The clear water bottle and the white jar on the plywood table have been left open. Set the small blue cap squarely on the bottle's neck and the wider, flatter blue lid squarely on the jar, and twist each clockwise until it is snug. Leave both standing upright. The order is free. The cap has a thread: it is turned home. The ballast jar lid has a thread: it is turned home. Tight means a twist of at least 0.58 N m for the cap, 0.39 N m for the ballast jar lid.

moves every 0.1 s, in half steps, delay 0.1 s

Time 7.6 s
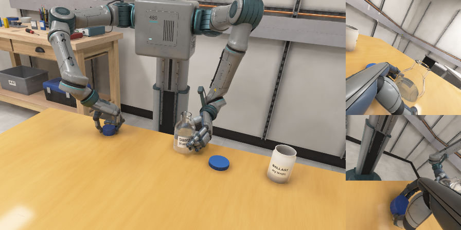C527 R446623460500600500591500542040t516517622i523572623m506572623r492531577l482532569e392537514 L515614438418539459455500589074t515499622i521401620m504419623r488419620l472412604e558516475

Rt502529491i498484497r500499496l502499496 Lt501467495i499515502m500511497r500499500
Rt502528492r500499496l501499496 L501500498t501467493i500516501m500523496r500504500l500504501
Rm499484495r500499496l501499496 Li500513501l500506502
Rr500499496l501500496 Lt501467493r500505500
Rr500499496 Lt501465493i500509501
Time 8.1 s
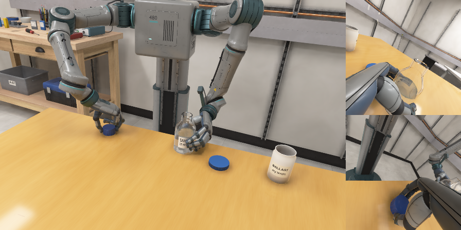C527 R446623460500600500591500542039t515518622i524572623m506572623r492529572l484530562e392537514 L514614438418539459455500589063t516493623i521414623m503417623r488416620l472416606e558516475

Rm500485495r500499496l500500498 Lt501464492
R498494499500498500500r500499496l500500498 L499498502
R498468499500492500500e498494499 L496488501
R500440500500478500500r500500496l500501499 L485480500
R501422502500454500500t503530490m500484494l500501499 L452480500
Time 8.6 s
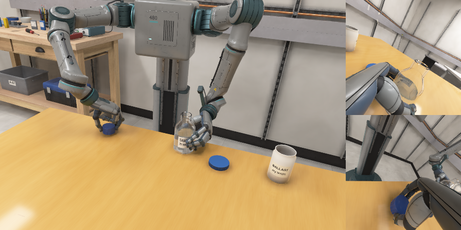C527 R446620460500600500590500544038t515518622i524572623m506572623r492528567l483530558e391536514 L514614438418539459455500590063t515494623i521413623m503417624r487416620l472418606e558515475

R501412502500434500500t504533489i498482496m500483494 L418486503
R500410500499424502500r500501498 L402492501e445506489
R500410500499422502500 L400498502
R500412500501424502500 L402498502
R500410500501422502500 L399498504
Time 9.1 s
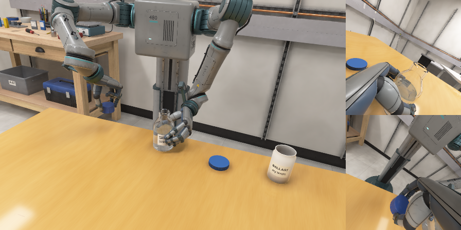C527 R446597460500600499552501586038t516518622i525571623m506571623r492529564l483531556e399526509 L494611438418539459455500589063t514493623i521414623m503417624r487417620l472418606e548515473

R499412498501422502500 L400496502
R495418495502422501500 L400498502
R488432484500422500500 L400498502
R477450471499424502500e551448495 L404498503
R465468455499422502500e553452496 L402498502
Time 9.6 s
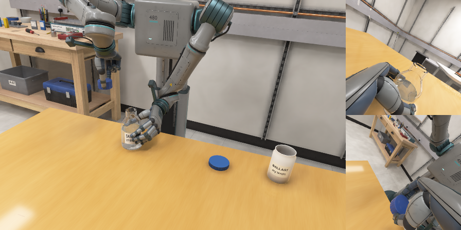C527 R444575458501600500482501598038t516518622i525571623m506571623r492529564l483531556e410512505 L467611439418539459455500589063t514493623i521414623m503417624r487417620l472418606e533520472

R459484445501424502500e541476495 L402498502
R456502442499424502500e514502493 L402496502m502523495r500503500
R456518447499424502500e487526494 L404500503
R467536462499428502500 L417504502
R483548479498436501500 L437510502
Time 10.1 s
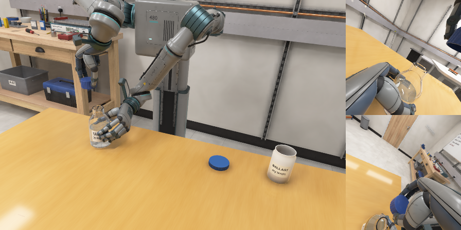C527 R434572444500600501422500563038t516518622i525571623m506571623r492529564l483531556e417509504 L440612440418539459455499589063t514493623i521414623m503417624r487417620l472418606e518527475

R492548490498450501500 L468512502
R499540498498464501500 L493514502
R500524500498480499500 L499514502500502500500
Lt502462490i499514500m501521496r500505500l500503501
hold
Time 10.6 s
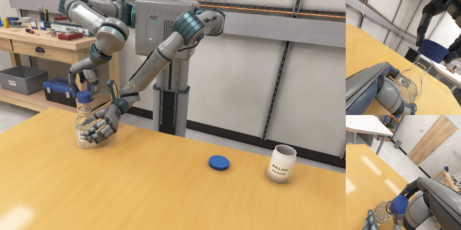C527 R432582442500600500403500526038t516518622i525571623m506571623r492529564l483531556e407521504 L432613440417538459455500589063t517493623i522414623m504417624r487417620l472418606e513531476

hold
hold
hold
R499502498
hold
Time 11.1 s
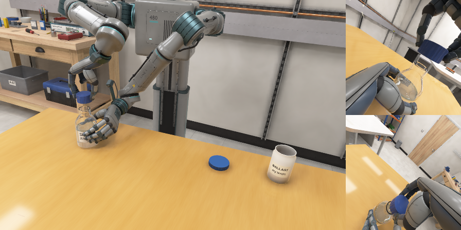C527 R431583442500600500403500526038t516518622i525571623m506571623r492529564l483531556e407521504 L432613440418539459455501589062t518492623i522414623m505416624r488417620l472421607e513532476

hold
R499502498
R498510493 Lt500462489i499514500m500523495r500504499l500501500
R495522488
R495528488
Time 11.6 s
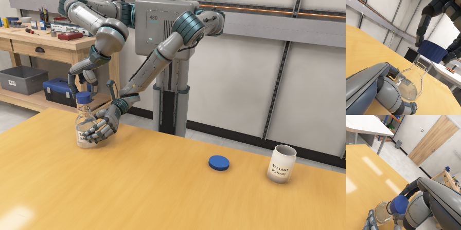C527 R431583441500600500403500526038t516518622i525571623m506571623r492529564l483531556e407522504 L432613440418539459455501589062t518492623i522414623m505416624r488417620l472422607e513532476

R498526493
R499524498500502500500 L502510501
R498518499500506500500i496482496
R500514500500512500500
R501514498500518500500
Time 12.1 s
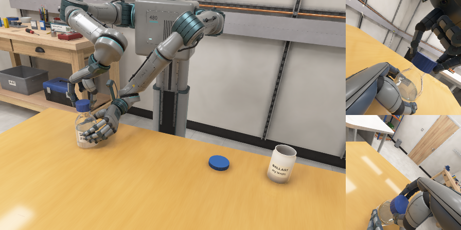C527 R431590440500600500404500528038t516518622i525571623m506571623r492529564l483531556e408526503 L431614440418539459455501589061t518492623i522414623m504416624r488417619l472422607e513532476

R501514498500524500500
R498512499500530500500
R500512500500532500500
R501512498500534500500
R501514498501536498500
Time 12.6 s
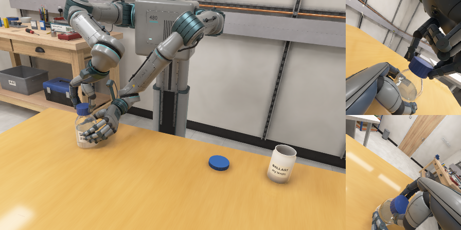C527 R431593440500600500413500549038t516518622i523572623m506571623r492529564l483531556e414525501 L431613440418539459455501590061t518492623i522414623m504416624r488417619l472422607e513532476

R502514499501536498500
R502514499501528498500
hold
hold
R501514498
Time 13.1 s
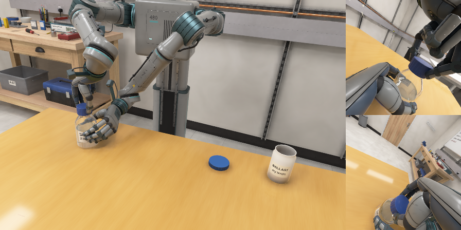C527 R431593440500600499429500570038t516518622i523572623m506571623r492529564l483531556e419524499 L431613440417538459456501590062t518491623i522414623m504416624r488416619l472422607e513532476

Re502500499
R502514499e516482496
Re521472498
Re525470499
Re528474497
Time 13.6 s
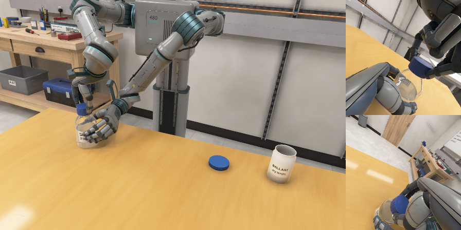C527 R431593440499600499429500570038t516518622i523572623m506571623r492529564l483531556e422520499 L431613440417538459456501590062t518491623i522414623m504416624r488416619l472422607e513532476

Re532474498
Re538474498
R502514499502502499500e540482498
R504514499501524498500e533504492
R505512497501552498500
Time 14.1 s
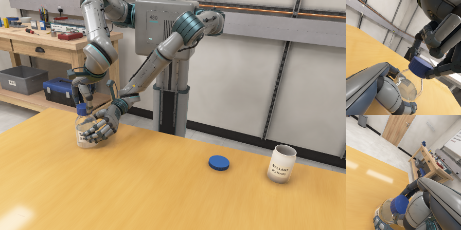C527 R431593440499600500429500570038t516518622i523572623m506571623r492529564l483531556e431513499 L431613440417538459456501590062t518491623i522414623m504416624r488416619l472422607e513532476

R505512497501578498500
R505514497501594498500
R505514497501602496500
R505512497501604496500
R504512495501606496500
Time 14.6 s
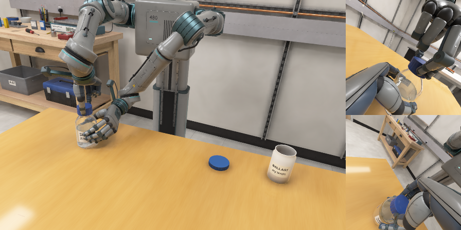C527 R432593440499600499493500600038t517518622i523572623m506571623r492529564l483531556e433525496 L432613440417538459456501590062t518491623i522414623m504416624r488416619l472422607e513532476

R504512495501606498500
R504512495501606498500t501533489
R504512495501604496500
R502510494501604496500
R502510494501606498500
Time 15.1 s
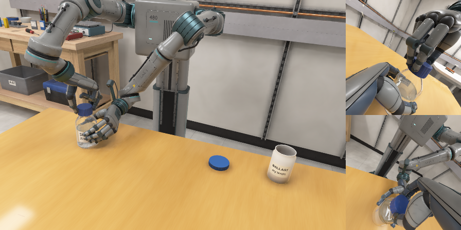C527 R432593440499600500579501562038t517518622i523572623m506571623r492529564l483531556e420518500 L432613440417538459455501590061t519491623i522414623m504416624r488416619l472422607e513532476

R502510494501606498500
R500510494499606498500e475424547
R499510496499606498500e487426546
R499510496501606498500t500533489m500485495e499434543
R499510496501606498500e508442538 Lt497463489i499516500r500505500
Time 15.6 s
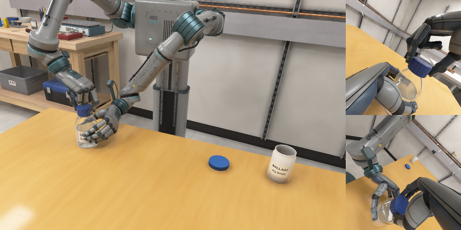C527 R432593439499600500595501470038t517517622i523571623m506570623r492529564l483531556e411497512 L432613440417538459455500590062t520491623i522413623m504415624r488417619l472422607e513532476

R497512497501606498500e516450533
R496512499501606498500e522460525
R496512499500606500500
R496512499500604500500
R498512499500602500500e575482491
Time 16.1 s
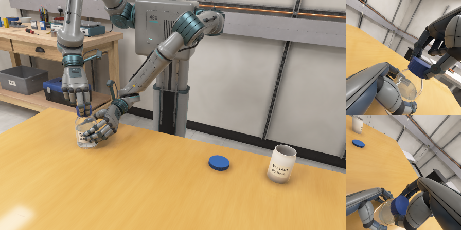C527 R431593438500600500528500404038t513517622i523570623m506570623r492529564l483531556e418484520 L431613440417538459455500590061t519491623i522413623m504415624r487416619l472422607e513532476

R498512499500582500500t505534489e580492487
R499512498500556500500e551500489
R499512498502528501500e519506493
R498512499502510501500t507534489
hold
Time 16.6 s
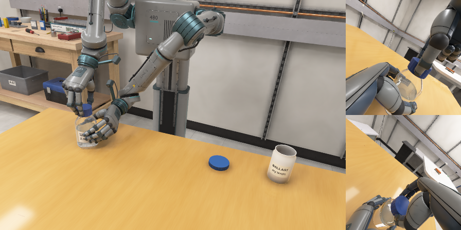C527 R431593439500600499465500406038t512517622i523570623m505570623r492529564l483531556e433481518 L431613440417538459455500590061t518491623i522414623m504415624r487416619l472422607e513532476

hold
R499502496500500500500
hold
hold
hold
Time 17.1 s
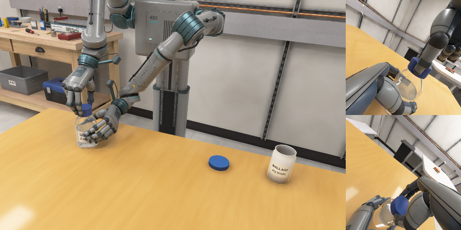C527 R431593439500600499464499407038t514517622i523570623m505570623r492529564l483531556e433480519 L431613440417538459455500590061t518491623i522414623m504415624r487416619l472422607e513532476

R499502498
hold
Lt497463489
hold
hold
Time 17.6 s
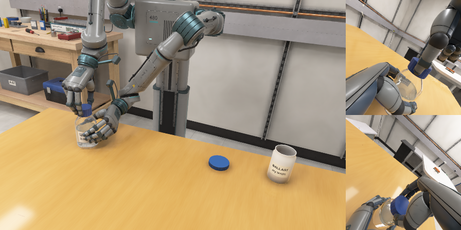C527 R430593439500600499464500407038t514517622i523570623m505570623r492529564l483531556e433480519 L431613440417538459455500590061t518491623i522414623m504415624r487416619l472422607e513532476

R501504498t503520496i499490498m501492497
R501508498t500502500i500499500m500499500r500500499
R502512499502498501500t500498500i500502500m500502500r500500499
Rt500497500i499505500m500504500r499500500
Rt501493499i499511500m500511500r500500503l500500502
